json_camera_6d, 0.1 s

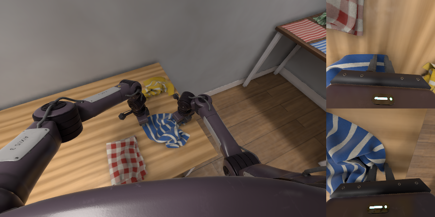R 105 78 850, 0 54 84, 84 -46 29, 22. L -116 79 849, 0 54 84, -42 -76 49, 20. Base. Head -6 57. Camera 1592, 0 -54 -84
{"right": {"position": [0.105, 0.078, 0.850], "rotation": [-0.547, -0.704, 0.453, 0.837, -0.461, 0.294], "gripper": 0.022}, "left": {"position": [-0.116, 0.079, 0.849], "rotation": [-0.909, 0.353, -0.224, -0.418, -0.764, 0.491], "gripper": 0.020}, "base": [0.000, 0.000, 0.000], "head": [-0.099, 0.999]}

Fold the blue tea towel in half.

{"right": {"position": [0.106, 0.080, 0.851], "rotation": [-0.547, -0.704, 0.453, 0.837, -0.460, 0.296], "gripper": 0.017}, "left": {"position": [-0.116, 0.081, 0.850], "rotation": [-0.908, 0.352, -0.225, -0.418, -0.764, 0.492], "gripper": 0.015}, "base": [0.000, 0.000, 0.000], "head": [-0.098, 0.998]}
